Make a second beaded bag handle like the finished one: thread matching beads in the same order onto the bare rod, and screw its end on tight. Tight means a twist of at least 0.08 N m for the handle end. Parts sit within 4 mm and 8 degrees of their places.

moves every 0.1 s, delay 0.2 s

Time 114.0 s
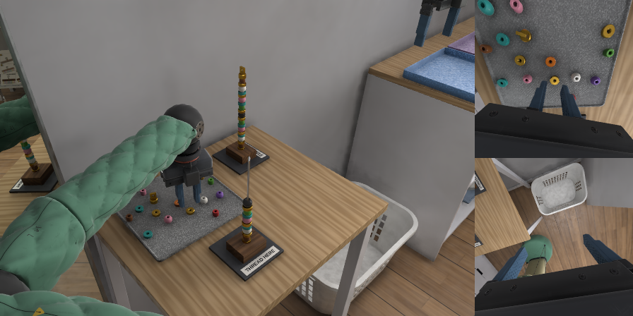C536 R620592496501600499582500558110e736543442 L472670435499600500591501541028e428606316

L500499499
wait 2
L500504499
L500509500e501503506
L500513500
L501513500
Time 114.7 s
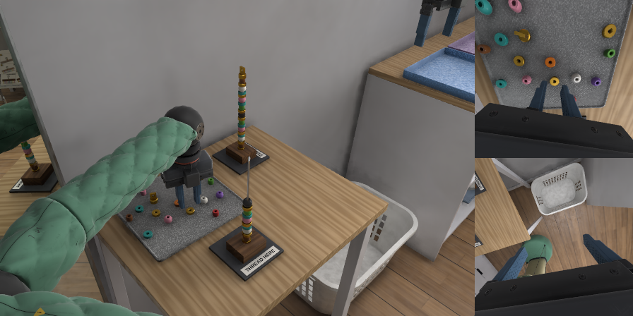C536 R620592496501600499582500558110e736543442 L472673435499600500591501541028e428607316

L501511499500500500500
L500506499
L500502499
hold
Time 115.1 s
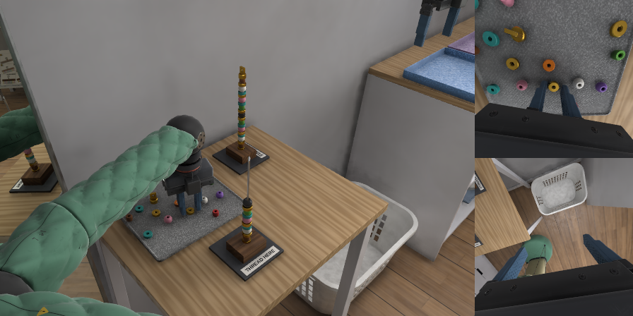C536 R620592496501600499582500558110e736543442 L472678435499600500591501541028e428609317

L500499498500500500497
hold
hold
L500498499500500500497
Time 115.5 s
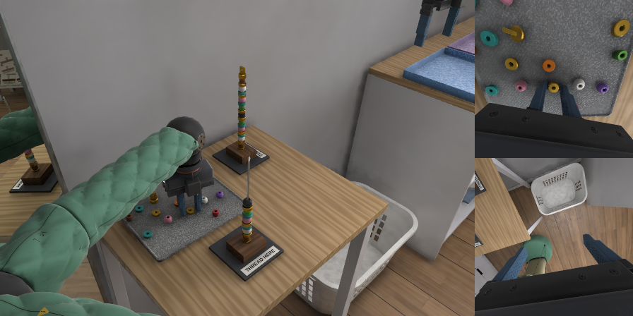C536 R620592496500600499582500558110e736543442 L472678435499600500591501541025e428609317

hold
L500499499500500500497
hold
L499499499500500500497
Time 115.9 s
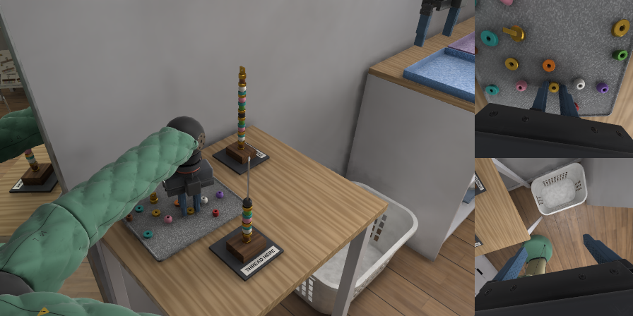C536 R620592496501600499582500558110e736543442 L472678435499600499591501541020e428609317

hold
L500499499
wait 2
L500493499
L500486498
